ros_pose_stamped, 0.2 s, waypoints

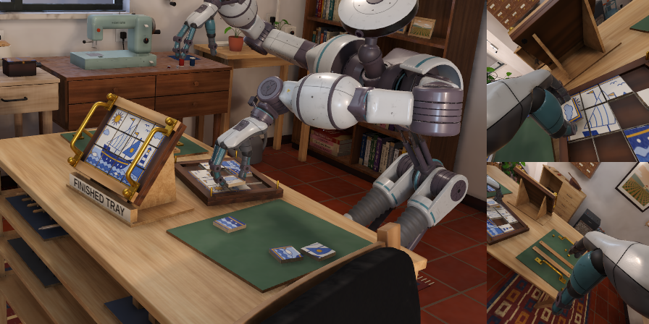R 559 -430 294, 0 -1 -100, 98 21 0, 119, tips 21 -14 152, 30 130 154, 6 130 155. L 736 127 62, 2 1 -100, -100 -8 -2, 54, tips 20 -20 153, 30 -94 155, 6 -94 155. Base. Camera 1640 1587 693, -51 -79 -32, -85 52 8
right_pose: {position: {x: 0.5594, y: -0.4295, z: 0.2941}, orientation: {x: 0.630, y: 0.776, z: -0.003, w: 0.001}}
right_gripper: {position: 0.1190}
right_thumb: {thumb_x: 0.0213, thumb_y: -0.0135, thumb_z: 0.1519}
right_index: {index_x: 0.0299, index_y: 0.1296, index_z: 0.1536}
right_middle: {middle_x: 0.0058, middle_y: 0.1303, middle_z: 0.1545}
left_pose: {position: {x: 0.7358, y: 0.1267, z: 0.0621}, orientation: {x: -0.736, y: 0.677, z: -0.001, w: 0.010}}
left_gripper: {position: 0.0540}
left_thumb: {thumb_x: 0.0204, thumb_y: -0.0197, thumb_z: 0.1529}
left_index: {index_x: 0.0295, index_y: -0.0941, index_z: 0.1547}
left_middle: {middle_x: 0.0056, middle_y: -0.0942, middle_z: 0.1547}
base: {forward: 0.0000, left: 0.0000, turn_left: 0.000}

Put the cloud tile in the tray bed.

right_pose: {position: {x: 0.5596, y: -0.4300, z: 0.2943}, orientation: {x: 0.630, y: 0.776, z: -0.002, w: 0.001}}
right_thumb: {thumb_x: 0.0213, thumb_y: -0.0134, thumb_z: 0.1520}
right_index: {index_x: 0.0300, index_y: 0.1295, index_z: 0.1536}
right_middle: {middle_x: 0.0057, middle_y: 0.1302, middle_z: 0.1545}
left_pose: {position: {x: 0.7338, y: 0.1073, z: 0.0616}, orientation: {x: -0.786, y: 0.618, z: 0.004, w: 0.012}}
left_gripper: {position: 0.0395}
left_thumb: {thumb_x: 0.0204, thumb_y: -0.0265, thumb_z: 0.1521}
left_index: {index_x: 0.0302, index_y: -0.0894, index_z: 0.1537}
left_middle: {middle_x: 0.0057, middle_y: -0.0918, middle_z: 0.1542}
base: {forward: -0.0001, left: 0.0000, turn_left: 0.000}
